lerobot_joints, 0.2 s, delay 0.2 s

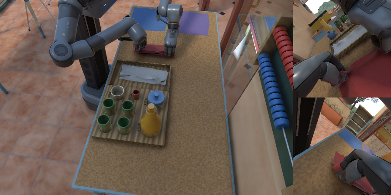R joints 16 68 -36 140 89 -67 -46, 339 -113 23, 0 1 -100, -25 97 1, 0, tips 22 39 123, 24 55 123, 6 50 120, -13 40 67. L joints 83 45 -97 110 74 -29 15, 499 -74 28, -1 0 -100, -27 96 1, 0, tips 23 -39 124, 24 -55 123, 6 -49 120, -13 -40 67. Torso joints 598. Base. Camera 736 -952 836, -22 54 -81, 92 39 0
{"right_j1.pos": 16.3, "right_j2.pos": 68.1, "right_j3.pos": -35.5, "right_j4.pos": 139.9, "right_j5.pos": 88.5, "right_j6.pos": -66.5, "right_j7.pos": -45.8, "right_grip.pos": 0, "right_thumb_x.pos": 21.5, "right_thumb_y.pos": 39.1, "right_thumb_z.pos": 123.2, "right_index_x.pos": 24.3, "right_index_y.pos": 55.1, "right_index_z.pos": 122.8, "right_middle_x.pos": 5.6, "right_middle_y.pos": 50.1, "right_middle_z.pos": 120.1, "right_ring_x.pos": -13.1, "right_ring_y.pos": 40.1, "right_ring_z.pos": 67.0, "left_j1.pos": 83.5, "left_j2.pos": 44.5, "left_j3.pos": -96.9, "left_j4.pos": 109.6, "left_j5.pos": 74.3, "left_j6.pos": -29.5, "left_j7.pos": 14.6, "left_grip.pos": 0, "left_thumb_x.pos": 22.5, "left_thumb_y.pos": -38.8, "left_thumb_z.pos": 123.5, "left_index_x.pos": 24.3, "left_index_y.pos": -55.2, "left_index_z.pos": 123.2, "left_middle_x.pos": 5.6, "left_middle_y.pos": -49.0, "left_middle_z.pos": 119.8, "left_ring_x.pos": -13.1, "left_ring_y.pos": -40.5, "left_ring_z.pos": 66.7, "t1.pos": 598.1, "forward.pos": 0.0, "left.pos": 0.0, "turn_left.pos": 0.0}

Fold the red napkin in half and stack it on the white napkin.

{"right_j1.pos": 16.3, "right_j2.pos": 68.1, "right_j3.pos": -35.5, "right_j4.pos": 139.9, "right_j5.pos": 88.5, "right_j6.pos": -66.5, "right_j7.pos": -45.8, "right_grip.pos": 0, "right_thumb_x.pos": 21.6, "right_thumb_y.pos": 44.0, "right_thumb_z.pos": 121.6, "right_index_x.pos": 24.3, "right_index_y.pos": 50.1, "right_index_z.pos": 120.8, "right_middle_x.pos": 5.6, "right_middle_y.pos": 49.5, "right_middle_z.pos": 119.6, "right_ring_x.pos": -13.1, "right_ring_y.pos": 40.1, "right_ring_z.pos": 67.1, "left_j1.pos": 80.9, "left_j2.pos": 45.4, "left_j3.pos": -96.6, "left_j4.pos": 109.5, "left_j5.pos": 71.0, "left_j6.pos": -25.8, "left_j7.pos": 15.0, "left_grip.pos": 0, "left_thumb_x.pos": 23.3, "left_thumb_y.pos": -43.6, "left_thumb_z.pos": 122.1, "left_index_x.pos": 23.3, "left_index_y.pos": -48.2, "left_index_z.pos": 121.2, "left_middle_x.pos": 5.6, "left_middle_y.pos": -49.5, "left_middle_z.pos": 119.5, "left_ring_x.pos": -13.1, "left_ring_y.pos": -40.4, "left_ring_z.pos": 67.3, "t1.pos": 598.1, "forward.pos": 0.0, "left.pos": 0.0, "turn_left.pos": 0.0}
